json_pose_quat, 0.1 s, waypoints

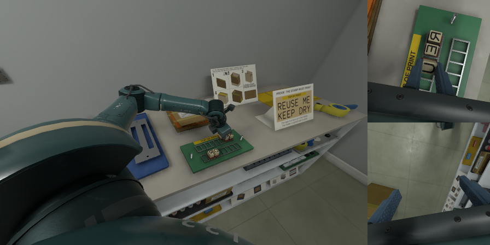R 306 -329 1148, 0 0 -100, 0 100 0, 110. L 552 238 940, 46 -5 -89, -36 -93 -13, 24. Base. Head 44 38. Camera 91 60 1370, 57 55 -61, 70 -72 0
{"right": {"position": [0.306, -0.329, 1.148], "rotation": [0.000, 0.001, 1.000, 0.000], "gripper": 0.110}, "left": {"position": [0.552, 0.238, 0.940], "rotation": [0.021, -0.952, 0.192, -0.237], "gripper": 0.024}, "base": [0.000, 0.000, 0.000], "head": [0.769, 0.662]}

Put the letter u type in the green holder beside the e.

{"left": {"position": [0.556, 0.238, 0.924], "rotation": [0.019, -0.953, 0.194, -0.232], "gripper": 0.011}, "base": [0.000, 0.000, -0.001], "head": [0.766, 0.662]}
